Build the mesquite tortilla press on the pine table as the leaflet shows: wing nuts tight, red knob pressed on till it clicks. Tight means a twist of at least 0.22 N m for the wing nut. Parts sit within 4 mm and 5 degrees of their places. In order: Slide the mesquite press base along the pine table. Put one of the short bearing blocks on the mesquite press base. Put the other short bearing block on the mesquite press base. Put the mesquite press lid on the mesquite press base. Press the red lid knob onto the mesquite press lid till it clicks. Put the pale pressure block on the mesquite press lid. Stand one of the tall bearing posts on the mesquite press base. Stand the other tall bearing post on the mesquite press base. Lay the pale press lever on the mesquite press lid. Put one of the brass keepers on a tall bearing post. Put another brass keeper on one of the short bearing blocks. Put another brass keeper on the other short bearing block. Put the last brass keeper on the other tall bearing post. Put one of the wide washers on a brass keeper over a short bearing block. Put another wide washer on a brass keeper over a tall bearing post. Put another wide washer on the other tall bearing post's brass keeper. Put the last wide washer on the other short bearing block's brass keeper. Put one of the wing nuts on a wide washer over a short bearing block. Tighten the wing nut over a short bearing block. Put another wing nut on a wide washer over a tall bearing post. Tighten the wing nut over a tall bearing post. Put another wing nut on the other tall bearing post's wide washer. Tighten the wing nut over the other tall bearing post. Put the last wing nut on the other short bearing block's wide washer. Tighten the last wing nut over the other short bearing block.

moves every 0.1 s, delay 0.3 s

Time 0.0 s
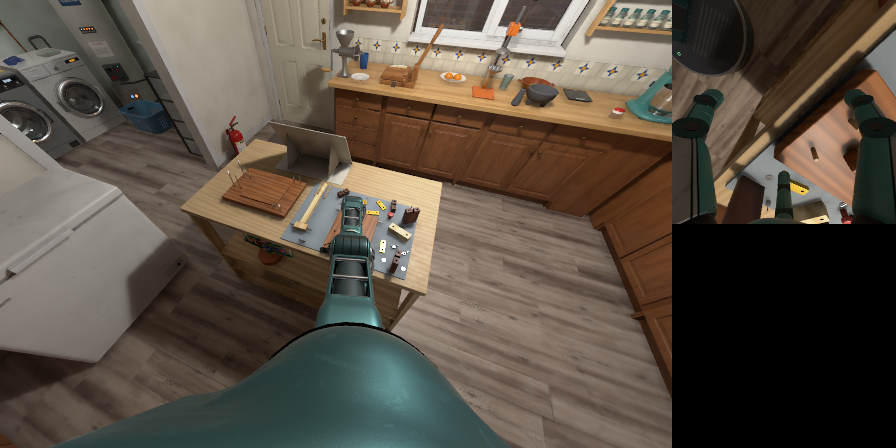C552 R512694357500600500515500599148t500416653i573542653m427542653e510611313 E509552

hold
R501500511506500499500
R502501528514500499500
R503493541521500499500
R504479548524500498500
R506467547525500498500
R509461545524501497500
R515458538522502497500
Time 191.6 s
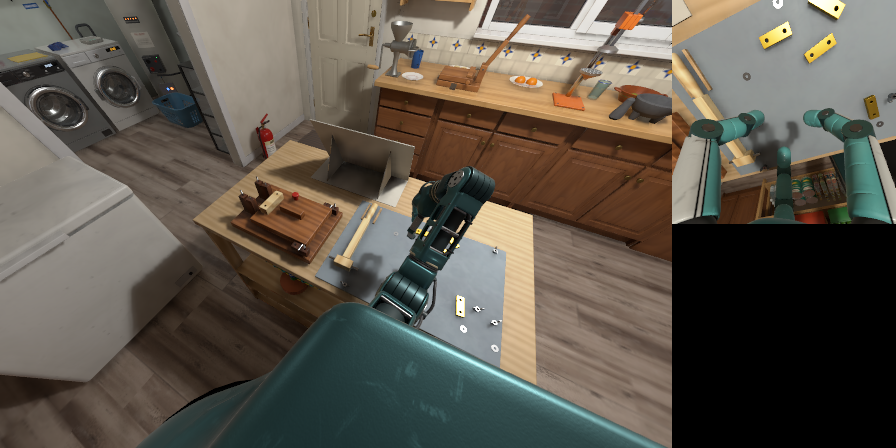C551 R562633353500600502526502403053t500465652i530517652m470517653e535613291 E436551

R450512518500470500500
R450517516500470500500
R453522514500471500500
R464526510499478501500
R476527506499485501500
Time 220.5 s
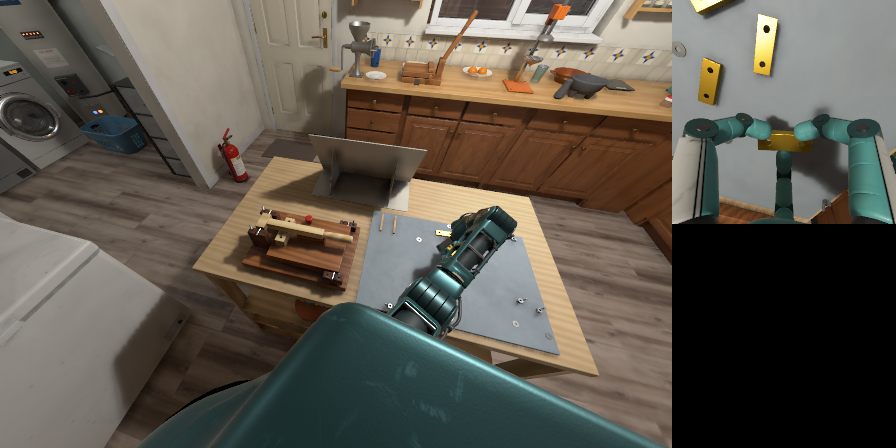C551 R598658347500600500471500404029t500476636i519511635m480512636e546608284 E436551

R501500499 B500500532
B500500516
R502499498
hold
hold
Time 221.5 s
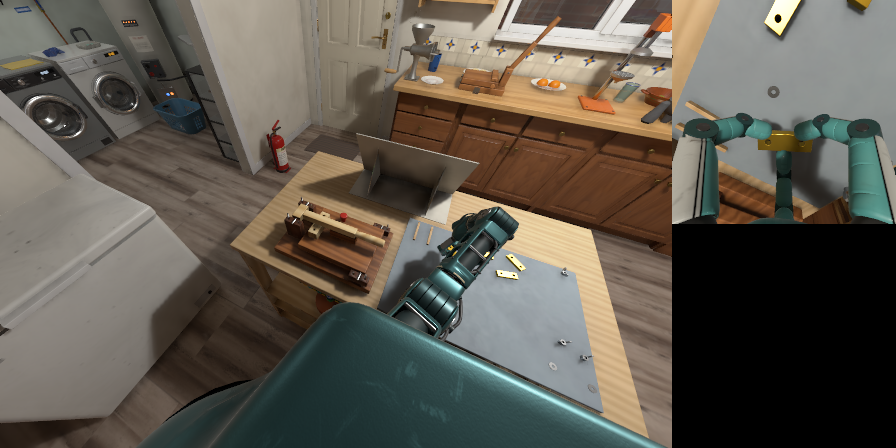C551 R599658346500600500471500404029t500476636i519511635m480512636e545608285 E436551

R448475523500490501500
R441480526499489501500
R439484525499489500500
R438487522500488500500
R437489519500488501500
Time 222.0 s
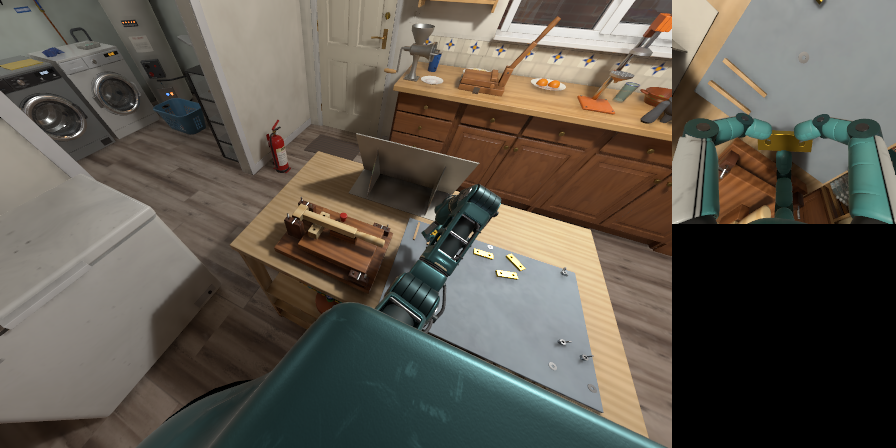C551 R581646355500600500482500402029t500476636i519511635m480512636e539611289 E436551

R436490518500488501500
R435491516499488501500
R435493514499488501500
R435493512500488501500
R434494509500487501500
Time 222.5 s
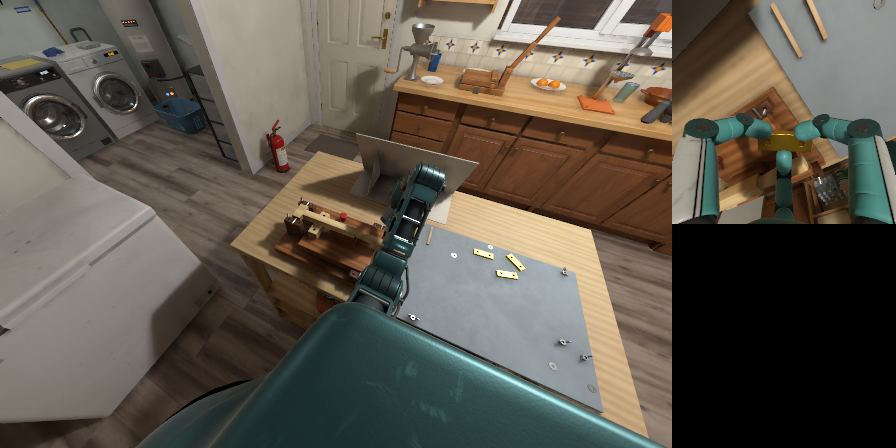C551 R548639365500600500503500400029t500476636i519511635m480512636e524614296 E436551

R433494507500487501500
R433495505500487501500
R433496504500487501500
R433496502500487501500
R434497500500487501500
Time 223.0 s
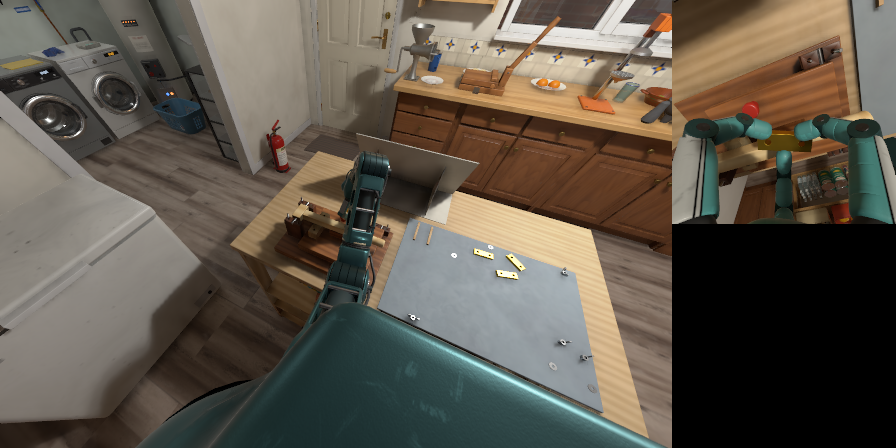C551 R514636370500600500525500403029t500476636i519511635m480512636e508617301 E436551

R434497497500487501500
R436498495500487501500
R443498494500489501500
R455498495500491501500
R474499497
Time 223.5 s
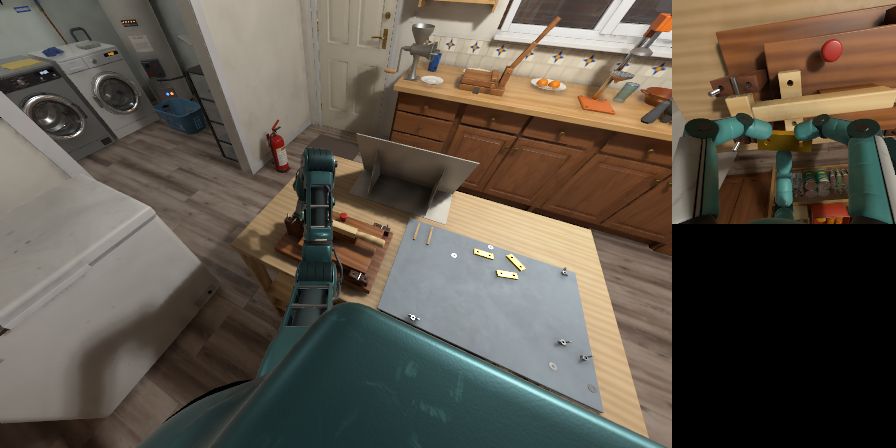C551 R480635370499600499547500412029t500476636i519511635m480512636e491617303 E436551

R491499499
hold
hold
hold
R505502504500498500500
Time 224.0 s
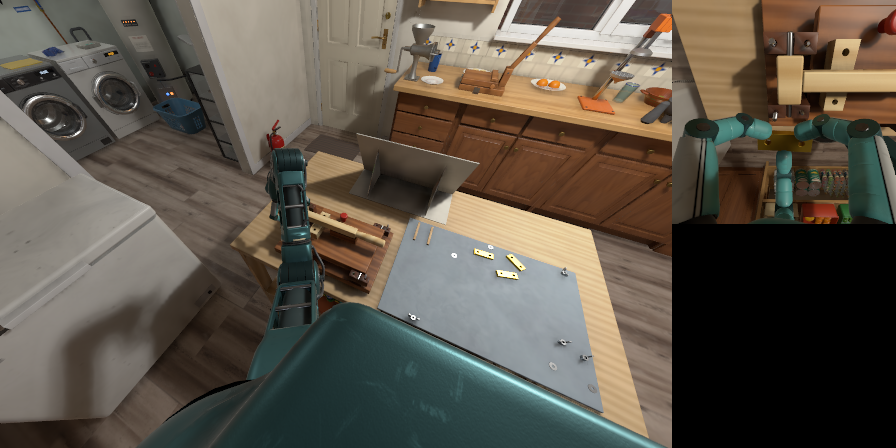C551 R464634369498600499556500417029t500476636i519511635m480512636e482617302 E436551

R509504508500496499500
R508507507
R504508503500498500500
R501509500
R500507500
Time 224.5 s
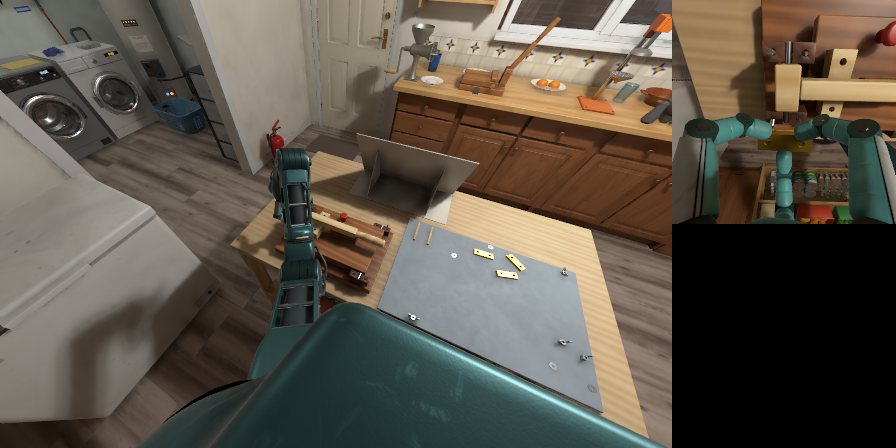C551 R466635371499600499559500419029t500476636i519511635m480512636e483616303 E436551

R500506499
R500506500
hold
R499503499
hold
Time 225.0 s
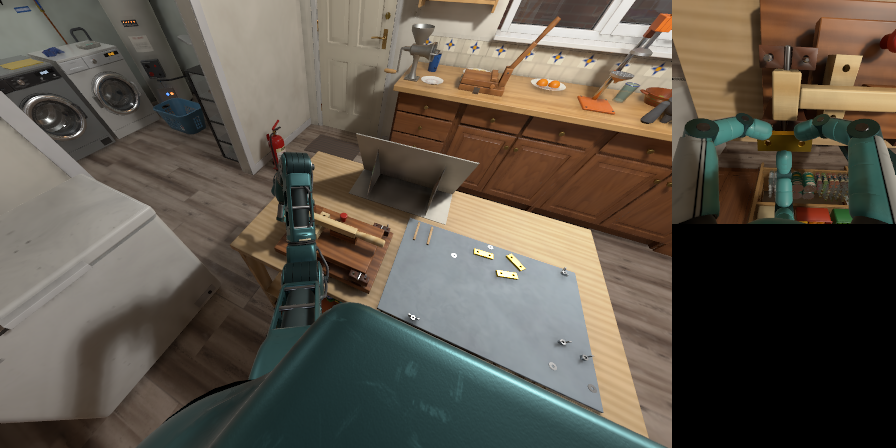C551 R467639371499600500560500420029t500476635i519511635m479512636e484617302 E436551

hold
R499503499
R499506498
R499507498
R499506498
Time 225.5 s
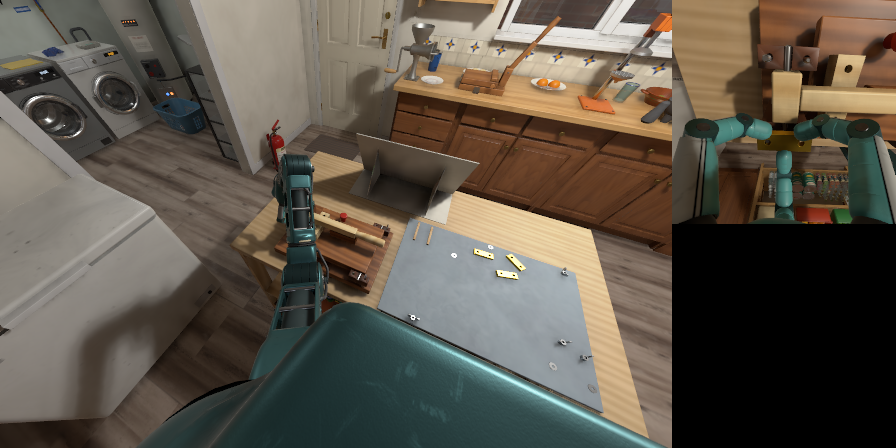C551 R467640371499600499560500420029t500476635i518511635m479512636e484618302 E436551

R499504498
hold
hold
Rt500500499i499499500m504498498
Rt500498500i502501500m500500499
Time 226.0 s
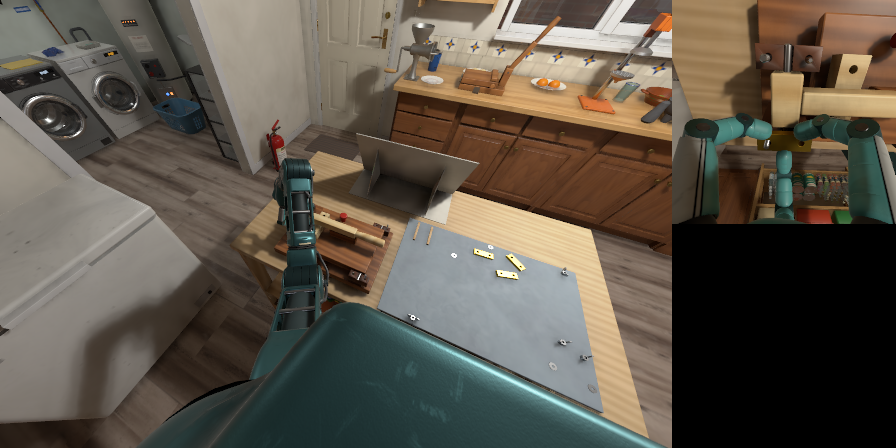C551 R467643371499600500560500420029t500476635i518511635m480512636e484619301 E436551

Rt500496501i505503501m497502500
Rt500495502i506504501m496503500
Ri506503501
Ri503502501
R501500501
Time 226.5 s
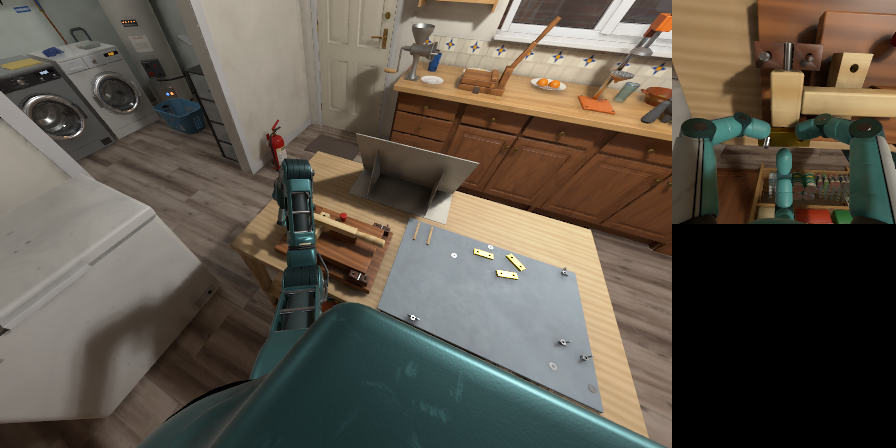C551 R466643371499600499560500420034t500473635i521512636m478513636e484619301 E436551

hold
hold
hold
R500497500
R500493500
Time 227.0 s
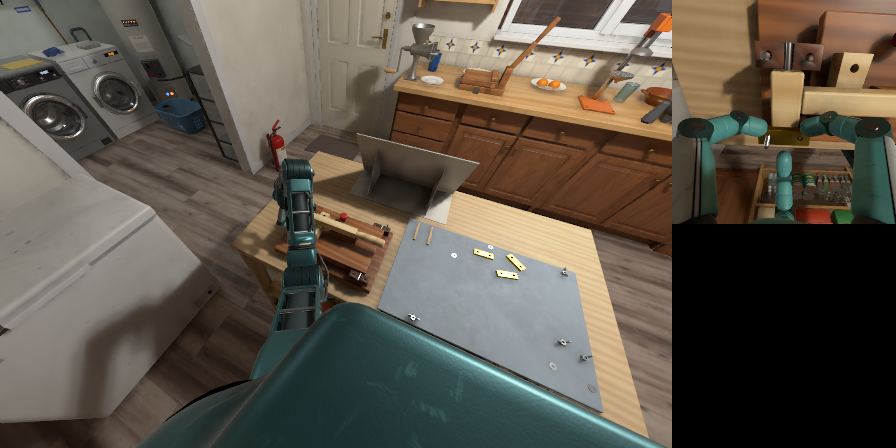C551 R467643371499600499560500420042t500470637i525515637m475514636e484619301 E436551

R500485500
R500478499
R499472499
R499469500
R500476500
R500487500
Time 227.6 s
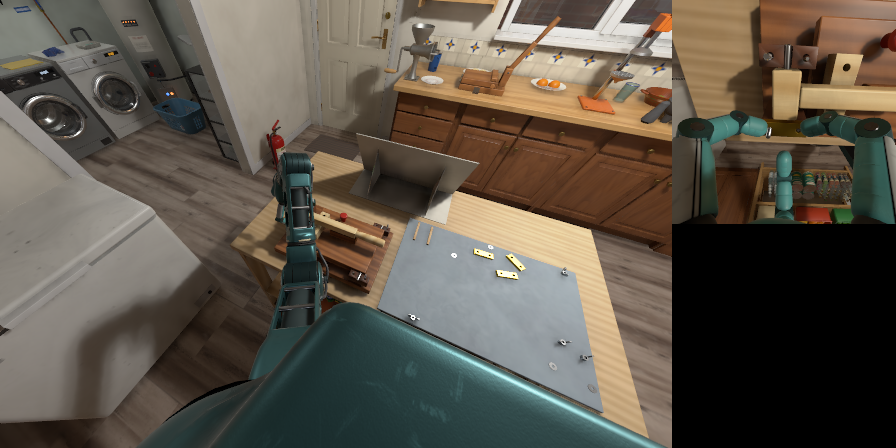C551 R467638371499600499560500420042t500470637i525515637m475514636e484617302 E436551

hold
hold
hold
hold
B499500500
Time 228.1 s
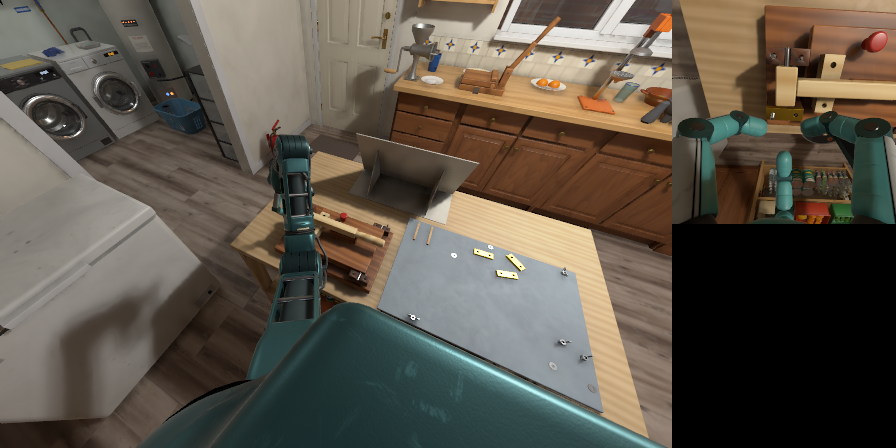C551 R466628371499600499560500420042t500470637i525515637m475514636e483612306 E436551

B493500501
B481500501
B467500501
B455500500
B445500501
B438500501
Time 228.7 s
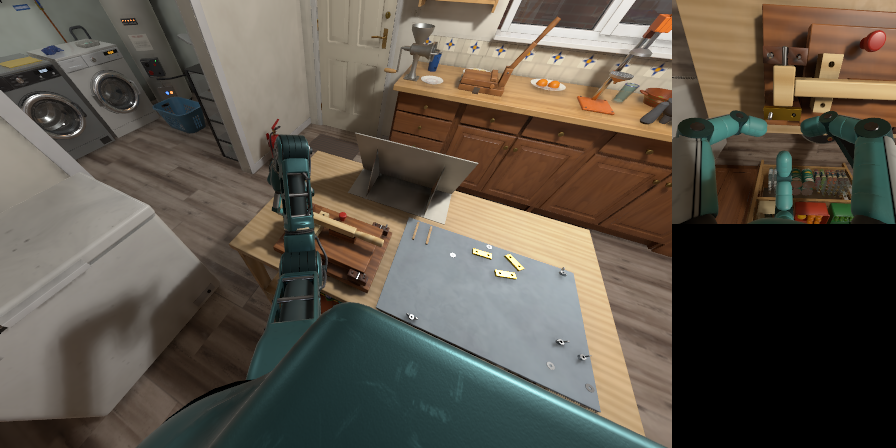C551 R467629371499600499560500420042t500470637i525515637m475514636e485612305 E436551

B435500501
B436500501
B440500501
B447500501
B456500501
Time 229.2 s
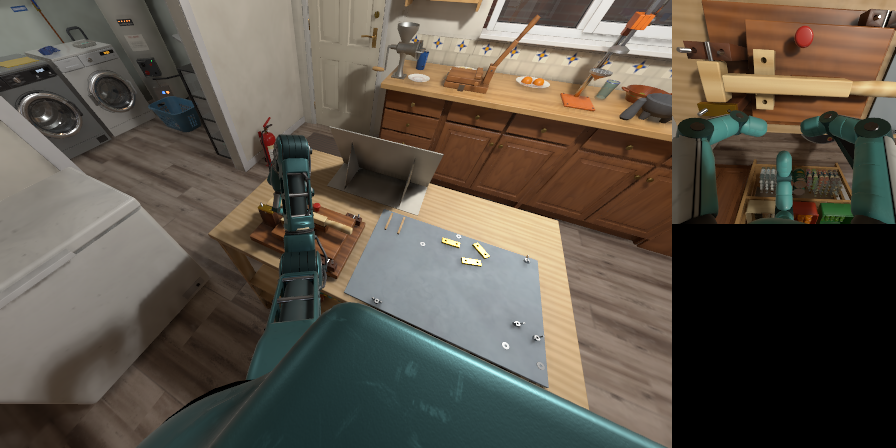C551 R466628371499600499560500420042t500470637i525515637m475514636e483612306 E436551

B469500501
B482500501
B494500498
B500500491
B502500481
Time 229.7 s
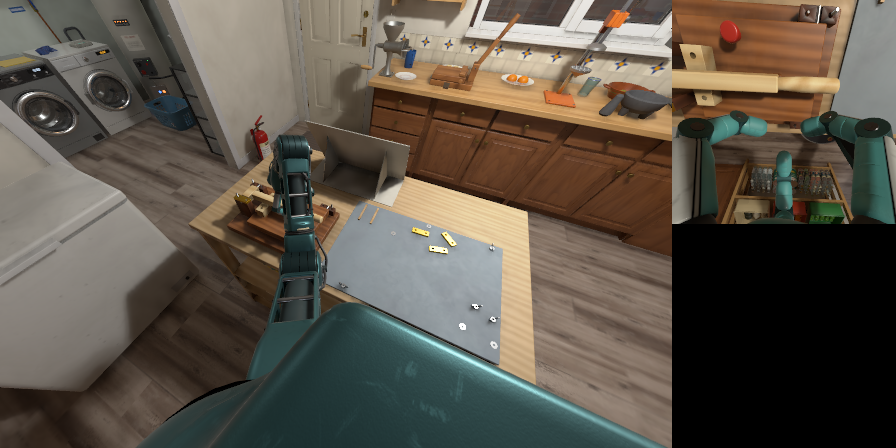C551 R466628371498600499560501420042t500470637i525515637m475514636e482612307 E436551

B501500471
R503499500 B500500462
R504499500 B500500453
B500500444
B500500437
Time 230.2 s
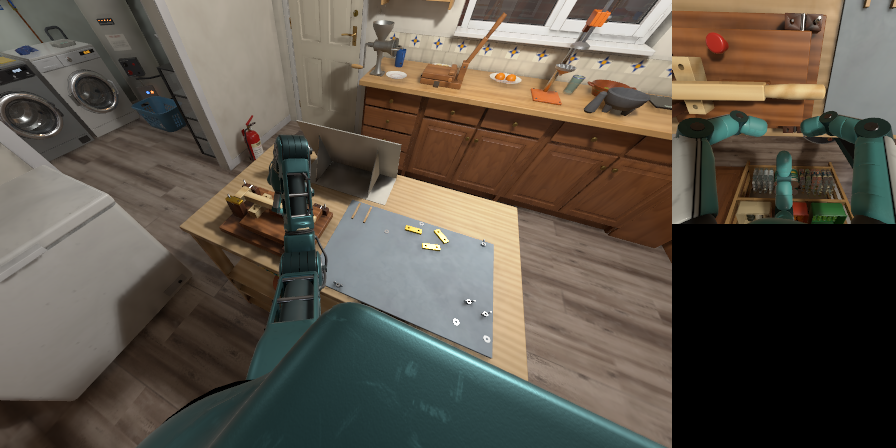C551 R467628371499600499560500420042t500470637i525515637m475514636e484612306 E436551

B500500431
R501500500 B500500426
R502500500500501500500 B500500421
B500500417
B500500416
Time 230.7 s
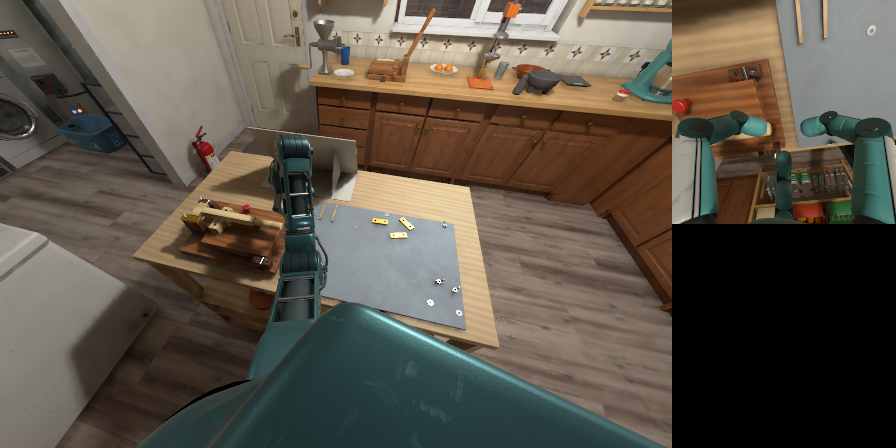C551 R467628371499600499560500420042t500470637i525515637m475514636e484612306 E436551

B500500415
B500500415
B500500416
B500500419
B500500422
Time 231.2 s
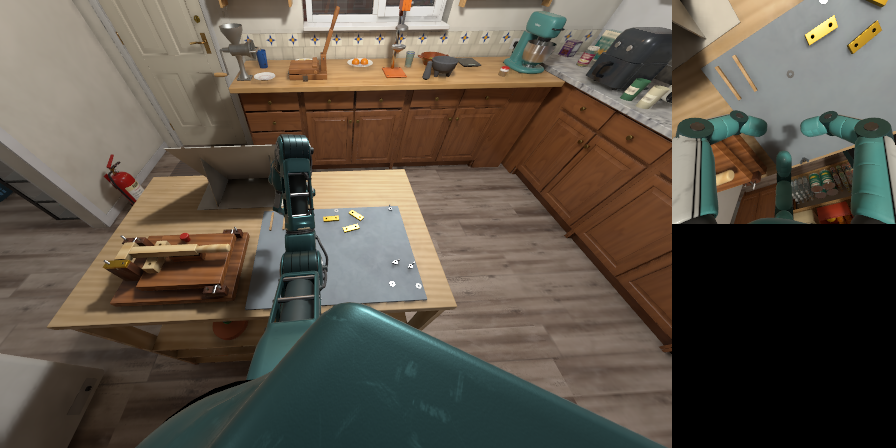C551 R467628371499600499559500419042t500470637i525515637m475514636e484612306 E436551

B500500427
R499500499 B500500433
B500500441
B500500448
B500500457
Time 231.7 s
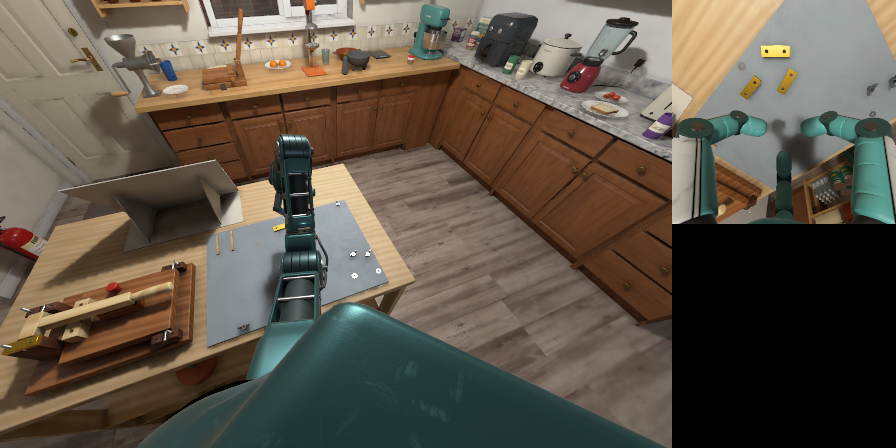C551 R467628371499600499559500419042t500470637i525515637m475514636e484612306 E436551

B500500466
R499500499 B500500475
R498500499 B500500485
R498499499500499500500
R498499500
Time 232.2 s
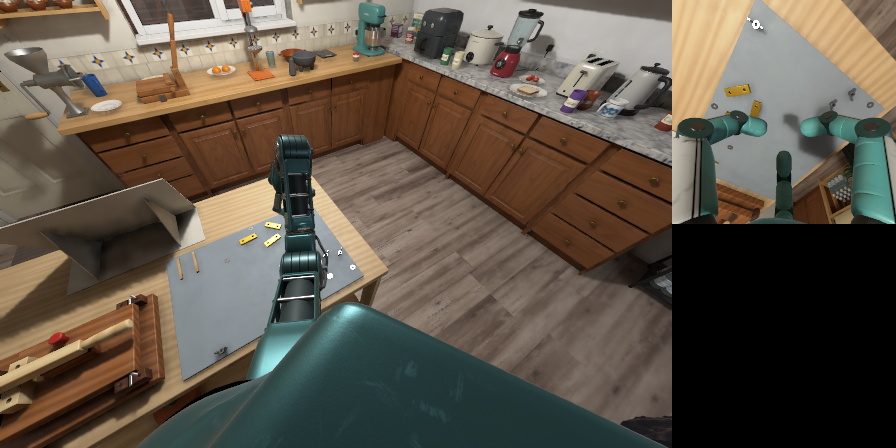C551 R467628371499600499559500419042t500470637i525515637m475514636e484612306 E436551

hold
hold
hold
hold
E510500
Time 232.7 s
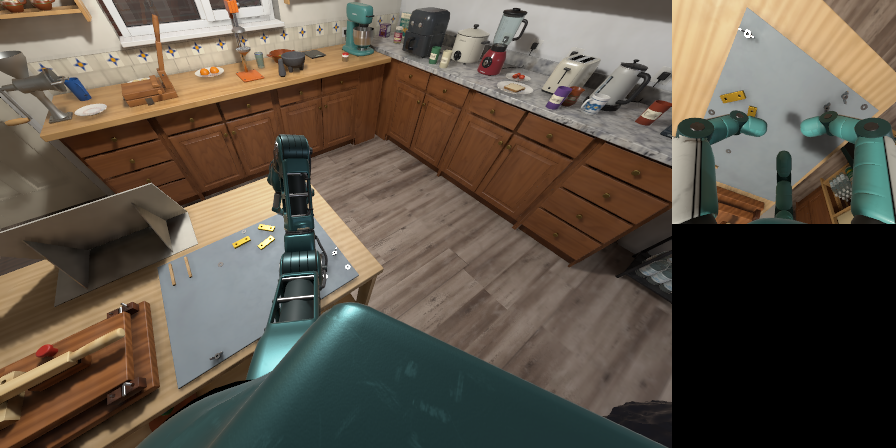C551 R467628371499600499560500420042t500470637i525515637m475514636e484612306 E436551

E534500
E567500
E601500
E628500
E643500
E644500
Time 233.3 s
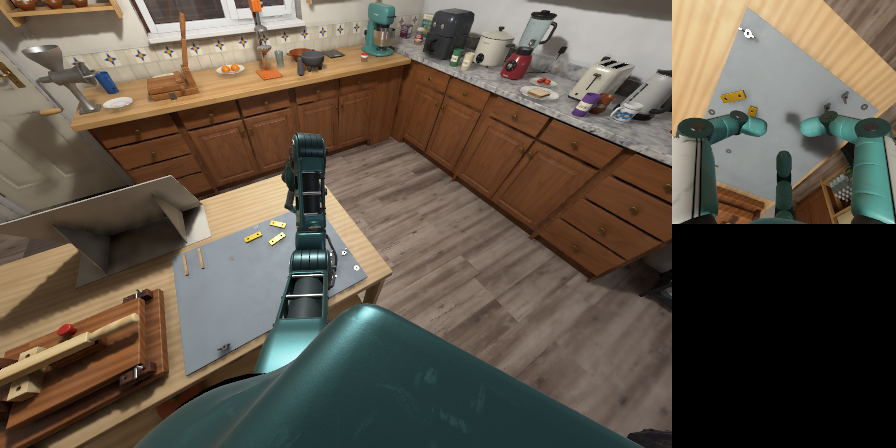C551 R482628374499600499551500414042t500470637i525515637m475514636e492612308 E442551

E631500
E605500
E569500
hold
hold
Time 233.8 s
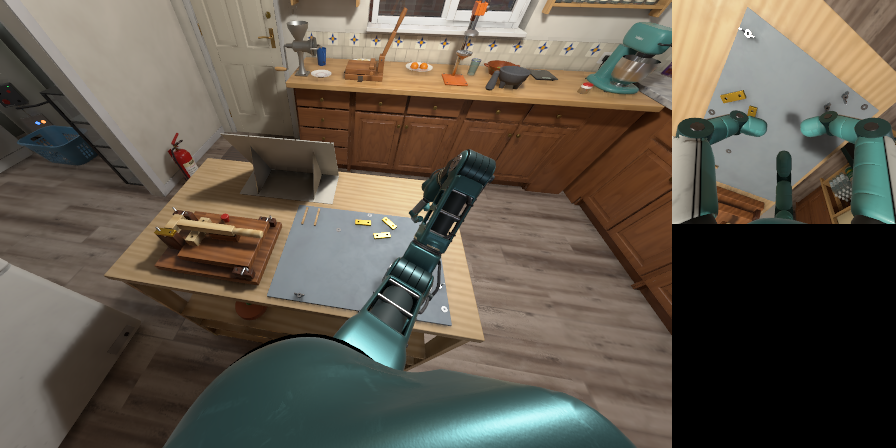C551 R579628354498600500484500401042t500470637i525515637m475514636e544612297 E482551

hold
hold
hold
hold
R499500513500498500500
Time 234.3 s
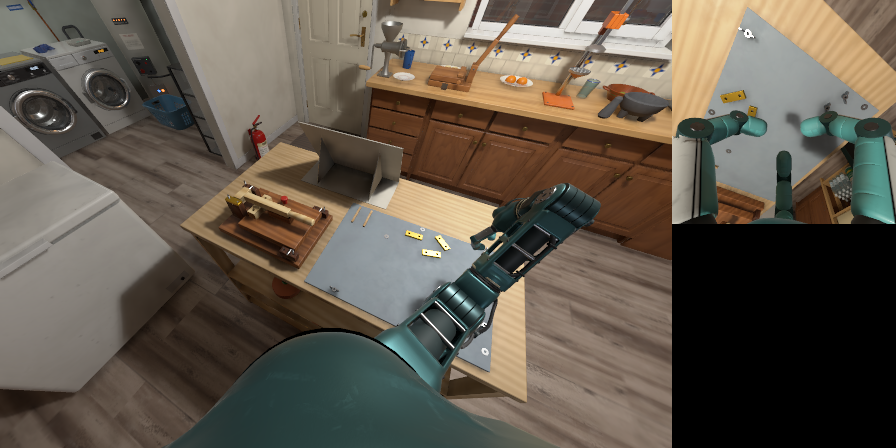C551 R606628332499600501461500408042t500470637i525515637m475514636e559612285 E496551

R498500527500495500500
R496500541500492499500
R494501548500491499500
R491502551500491499500
R490502549500491499500
R491503541501493499500
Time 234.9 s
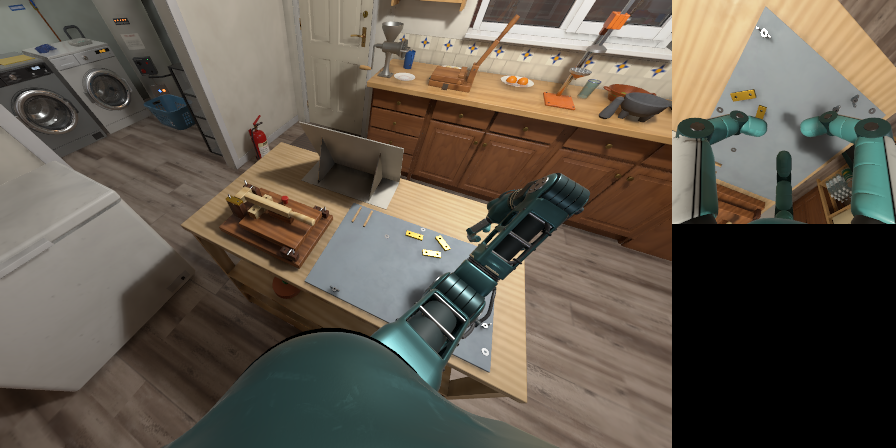C551 R605628342499600500467500406042t500471637i525515637m475514636e558607290 E496551

R493504530501495499500
R496503517
R499500506501499499500
hold
hold
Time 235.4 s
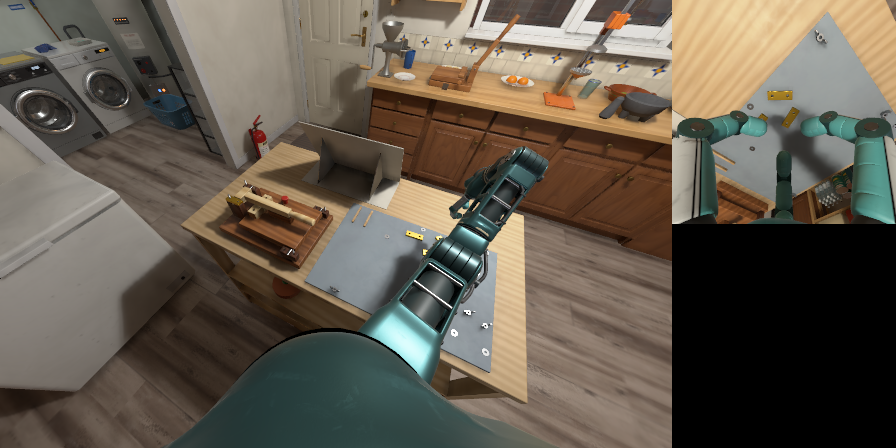C551 R601630364499600499480499402042t500471637i525515637m475514636e556595301 E496551

hold
hold
R500502500
R500508500e500507500
R500516500e500515500
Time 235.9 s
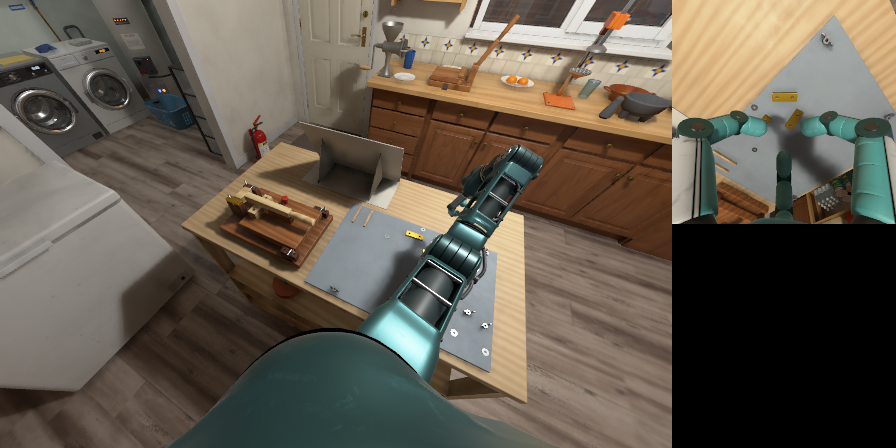C551 R601630365500600500481500402042t500471637i525515637m475514636e555595302 E496551

R500523500e500521500
R500525501e500523500
R500525500e500523500
R499522500e500522500
R499520500e500520500
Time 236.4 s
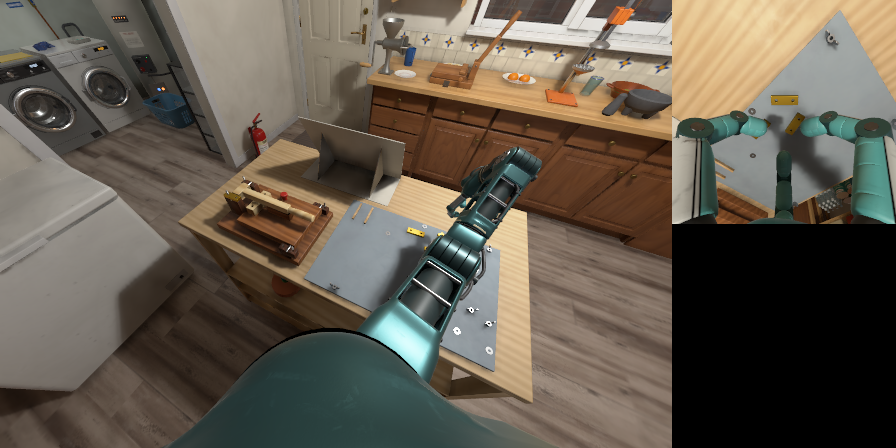C551 R601632365500600500481500402042t500471637i525515637m475514636e555594302 E496551

R500518500e500519500
R500519500e501519500
R500519500e501519500
R500518500e500519500
R500513500e501517501
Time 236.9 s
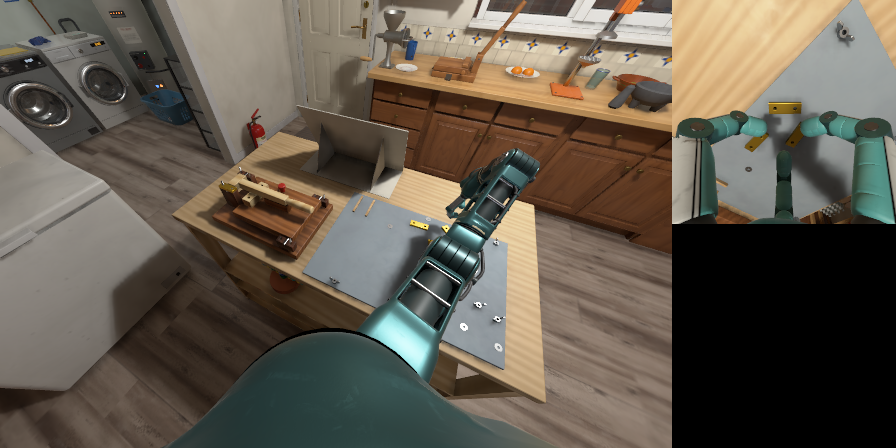C551 R601632365500600500481500402042t500471637i525515637m475514636e555594302 E496551

hold
hold
hold
hold
hold
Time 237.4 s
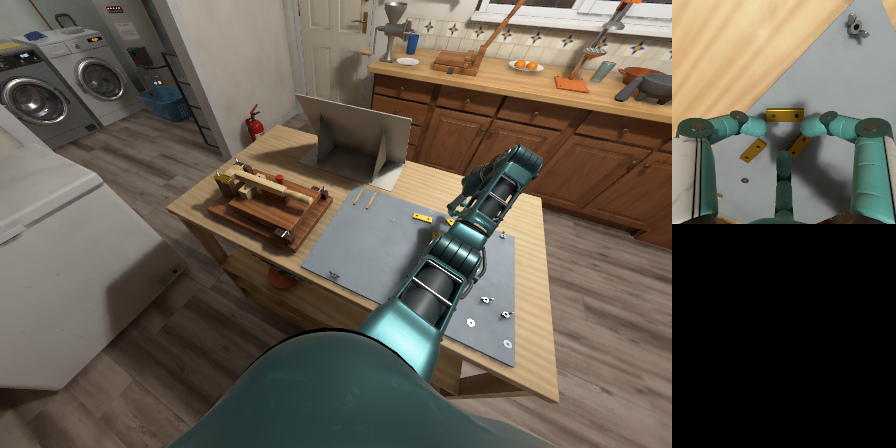C551 R601630365500600500481500402042t500471637i525515637m475514636e555595302 E496551

R500518499
R501534499
R501540499
R501533500500500500500
R500524500
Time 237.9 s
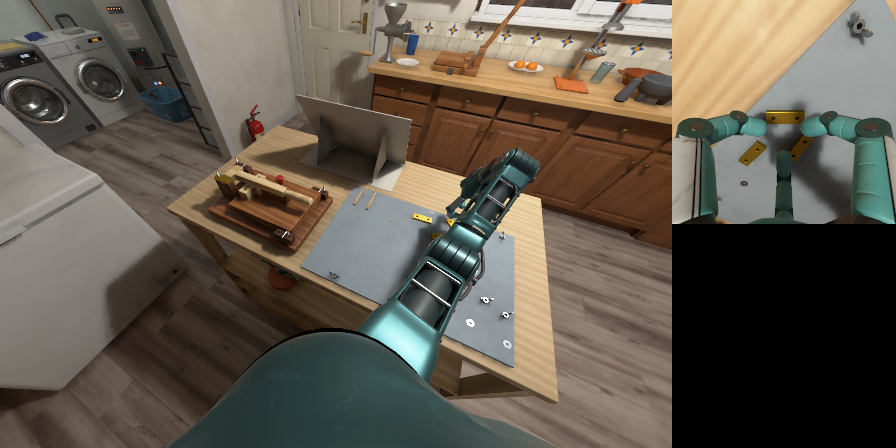C551 R601635365500600500481500402042t500471637i525515637m475514636e555595302 E496551

R500516500
R500507500
R499503499
hold
hold
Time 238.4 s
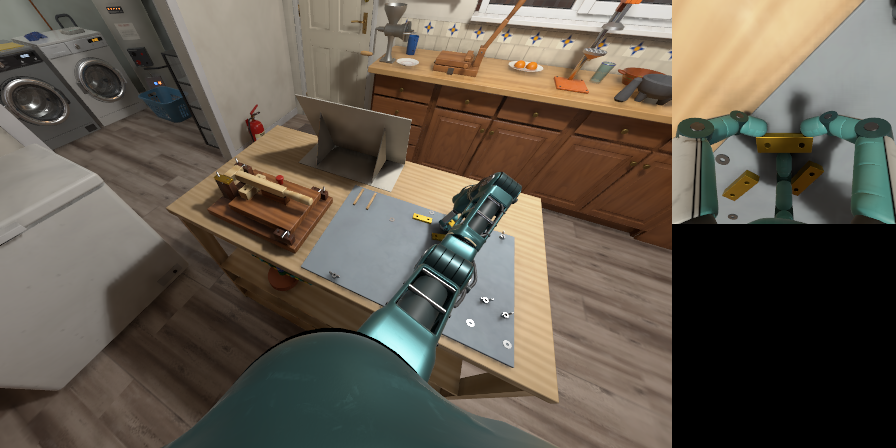C551 R601648365500600500481500402041t500471636i525514636m475514636e554600300 E496551

Rt500504500i498499500m502499500
Rt500506500i496498500m504498500
hold
Rt500504501i496498501m504498501
Rt500499501i496498501m504498501
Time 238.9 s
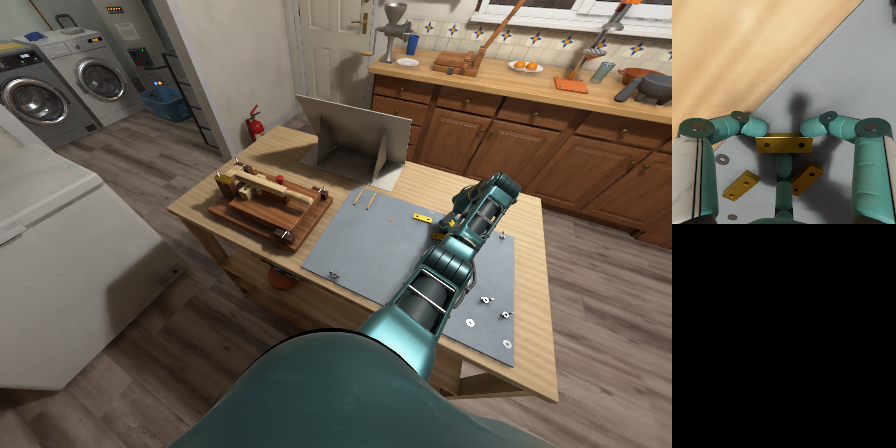C551 R601648365500600500481500402039t500473636i524514636m476514636e554601300 E496551

Rt500497500i496498500m499500500
R500503500i495497500
hold
Rt500502500i499499500m502499500
Rt500504499i498499498m505497498
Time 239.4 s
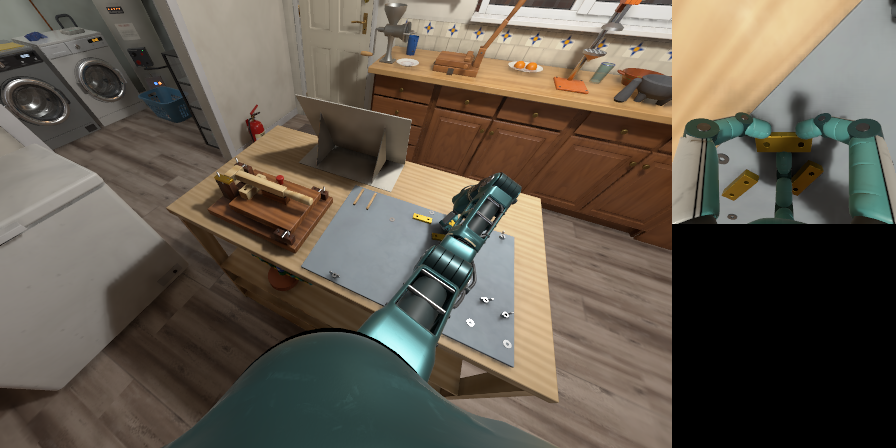C551 R601648365500600500481500402032t500475636i520511636m479512636e554601300 E496551

Ri498499498m506497498
Rt500503499i497498498
hold
hold
hold
R500498500
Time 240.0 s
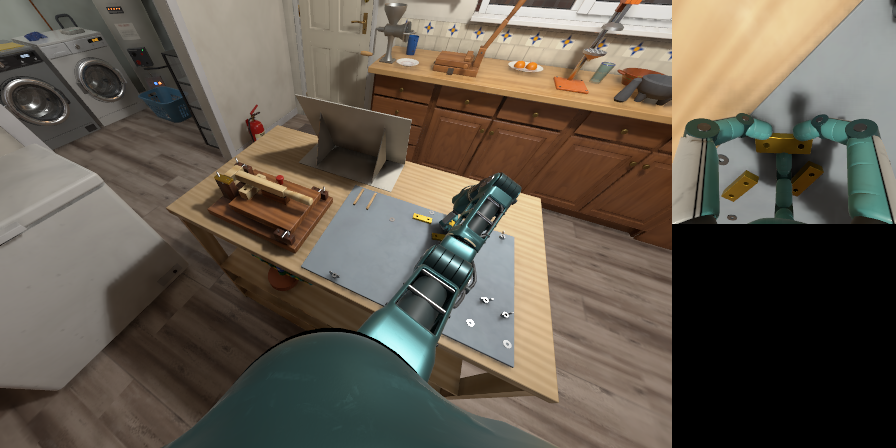C551 R601648365500600500481500402029t500477636i518510635m479512636e554601300 E496551

R500493500
R500483501
R500473500
R500467500
R500469500
R500479500
hold
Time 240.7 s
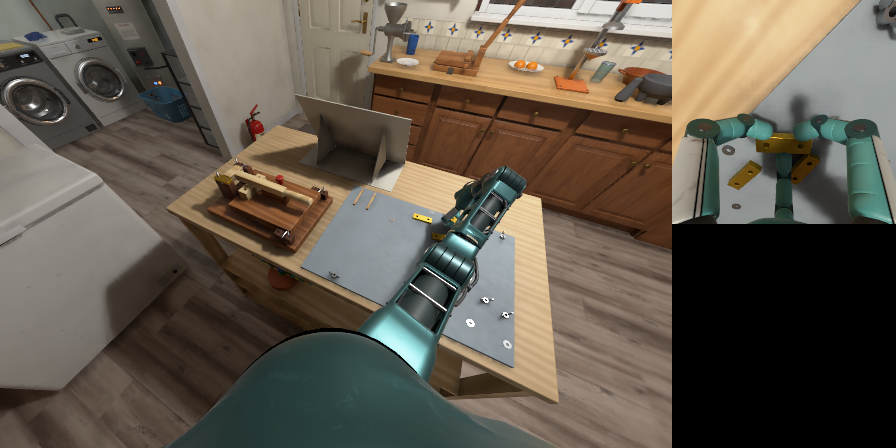C551 R601642365500600500481500402028t500477636i517510635m479512636e554599300 E496551

hold
hold
R487492507500497500500
R473486514500494500500
R458485522500491500500
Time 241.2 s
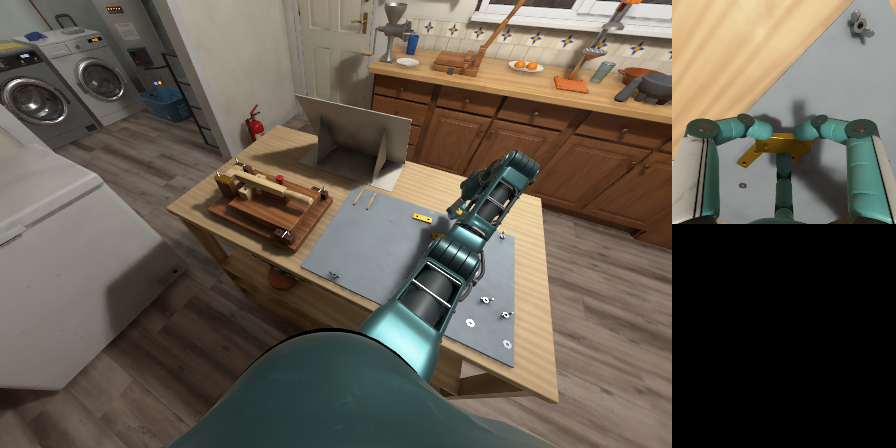C551 R601634365500600500481500402028t500477636i517510635m479512636e555596301 E496551

R449489524500489501500
R444492525500488501500
R443494523500489500500
R442495522500488500500
R442495520500488500500
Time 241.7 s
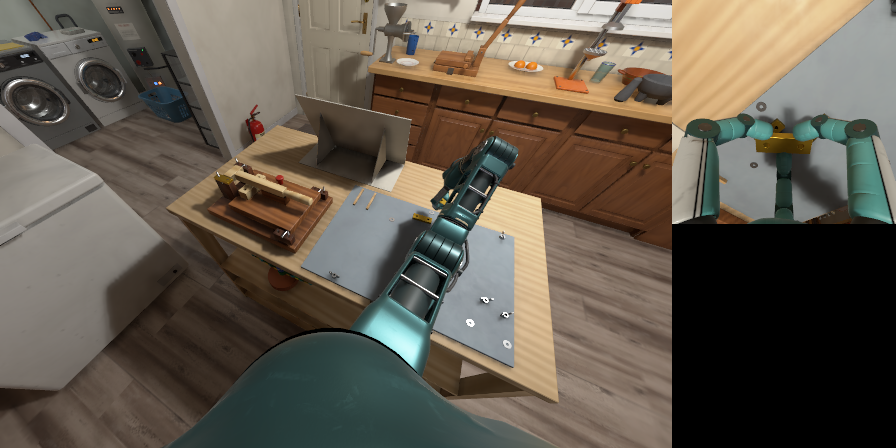C551 R586628373500600500492500400028t500477636i517510635m479512636e549597306 E496551

R441496519500488501500
R441497517500488501500
R440497516500488500500
R440497514500488500500
R440498512500488501500
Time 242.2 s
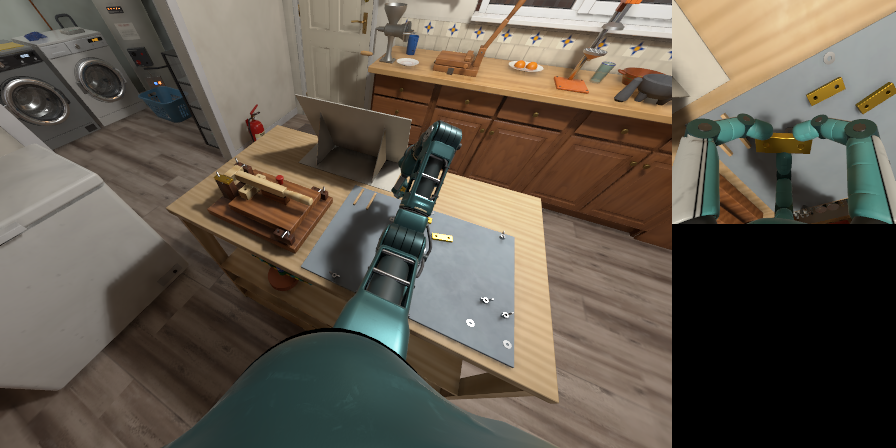C551 R556626384500600500514500401028t500477636i517510635m479512636e534599313 E496551

R439498510500488501500
R439498509500488500500
R439498508500487500500
R439498506501487500500
R440498504501488501500
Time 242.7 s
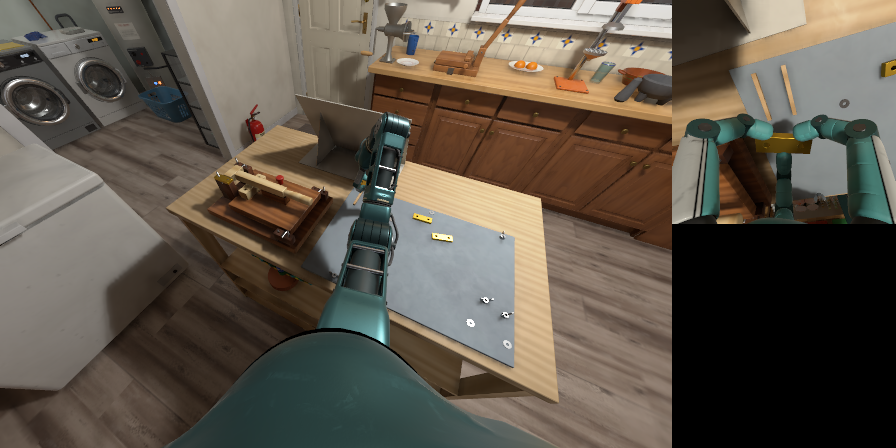C551 R525625391500600500535500406028t500477636i517510635m479512636e519600318 E496551

R449499502500490501500
R461499501500492500500
R477499500
hold
R500499500500500501500
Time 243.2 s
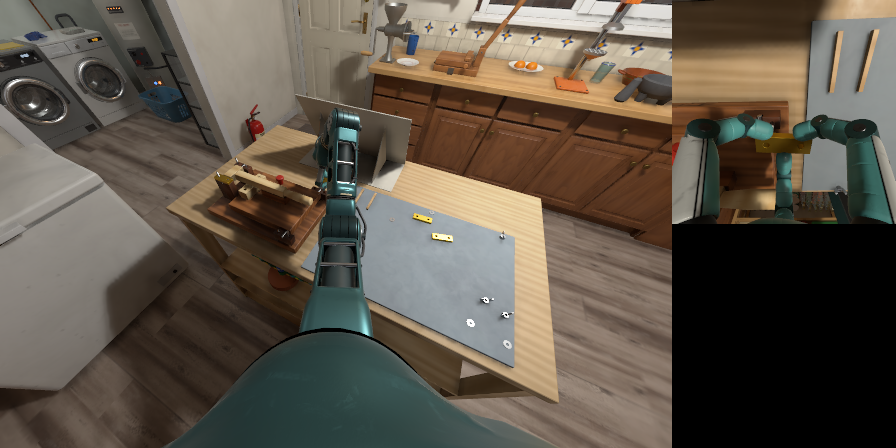C551 R495624393500600500554501416028t500477636i517510635m479512636e503599321 E496551

hold
hold
hold
hold
R499504506501499499500
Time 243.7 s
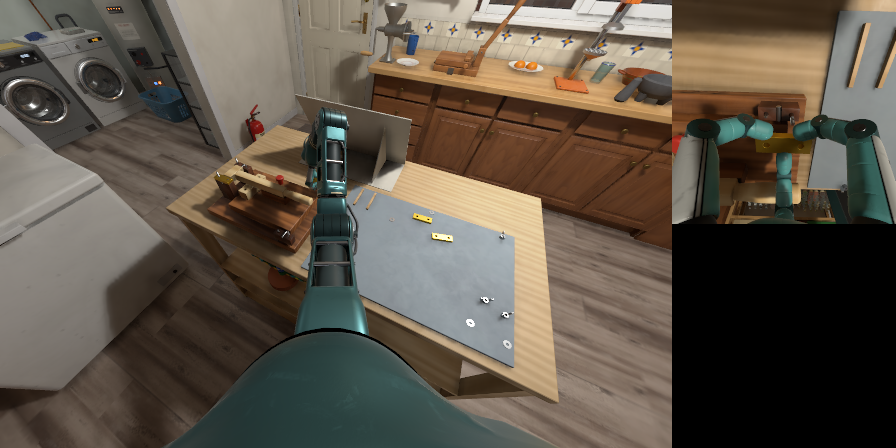C551 R488624393499600501557501418028t500477636i517510635m479512636e500598321 E496551

R498508512
R498510510501499499500
R499509504
R500509500
R500507499
R500505499
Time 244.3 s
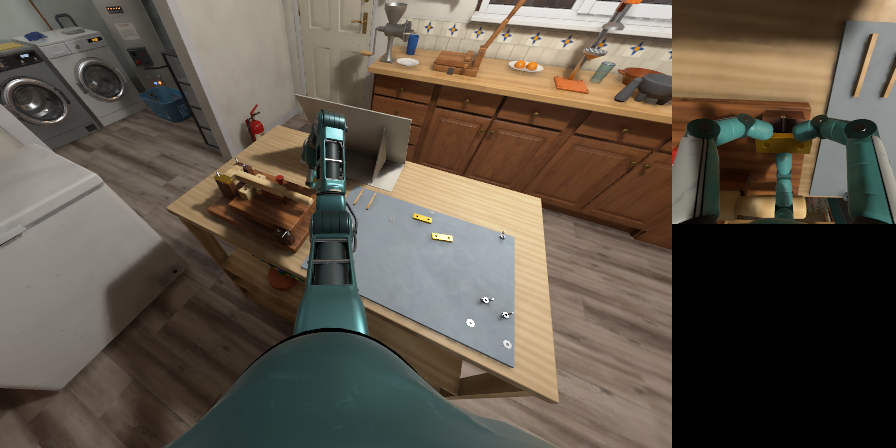C551 R488627397501600501558501419028t500477636i517510635m479512636e500597321 E496551

R500501500
hold
hold
hold
hold
hold
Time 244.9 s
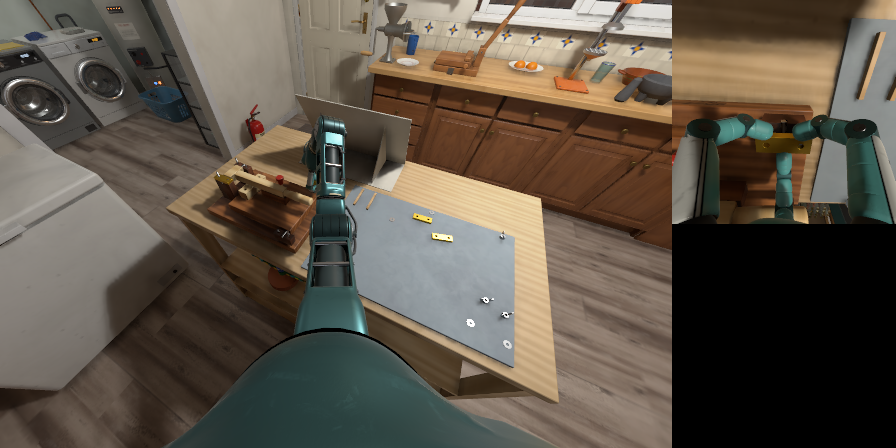C551 R488630397501600502558501419028t500477636i517510635m479512636e499599321 E496551

R501499500
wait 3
R500504500
R500507500
R500508500
R500505501
hold
hold
